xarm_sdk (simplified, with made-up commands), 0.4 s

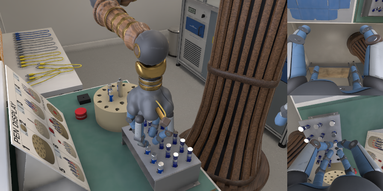R 735 -119 963, -1 0 -100, 5 -100 0, 23, tips 0 -22 178, 22 0 179, 0 21 179, -21 0 178. L 701 294 1149, 0 0 -100, 20 -98 0, 195, tips 0 110 179, 110 0 179, 0 -110 179, -110 0 179. Camera 1229 142 1482, -72 -41 -56, -50 87 1
right.set_servo_cartesian([735.2, -119.1, 962.8, 179.9, 0.3, 2.6])
right.set_gripper_position(101)
right.move_thumb(0.0, -21.6, 178.3)
right.move_index(21.5, 0.0, 179.0)
right.move_middle(0.3, 21.2, 179.0)
right.move_ring(-21.3, 0.2, 178.5)
left.set_servo_cartesian([700.6, 294.0, 1148.8, 179.8, 0.0, 11.6])
left.set_gripper_position(850)
left.move_thumb(0.0, 109.7, 178.8)
left.move_index(109.7, 0.0, 178.8)
left.move_middle(0.0, -109.7, 178.9)
left.move_ring(-109.8, 0.0, 178.8)

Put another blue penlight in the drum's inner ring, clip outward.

right.set_servo_cartesian([735.8, -119.3, 927.3, 180.0, -0.1, 2.7])
right.move_thumb(0.0, -21.1, 178.3)
right.move_index(21.7, 0.0, 179.1)
right.move_middle(0.3, 20.8, 178.5)
right.move_ring(-21.3, 0.3, 178.5)
left.set_servo_cartesian([701.1, 294.4, 1148.5, 179.9, 0.0, 11.6])
